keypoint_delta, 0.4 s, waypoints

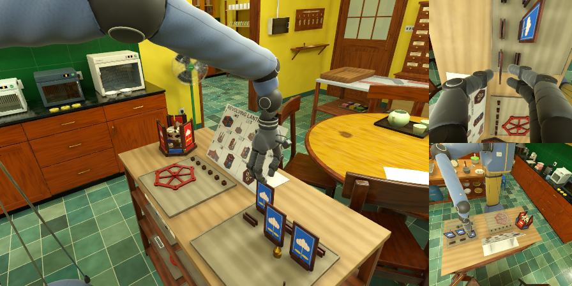R 154 496 723, 1 100 -1, -81 0 -59, 27, tips 0 -26 177, 15 24 178, -15 24 178. Base. Camera 679, -2 45 89, 100 5 0

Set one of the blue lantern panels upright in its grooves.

R499543500492500496506499505t500505499i500496499m500497499 B500500500
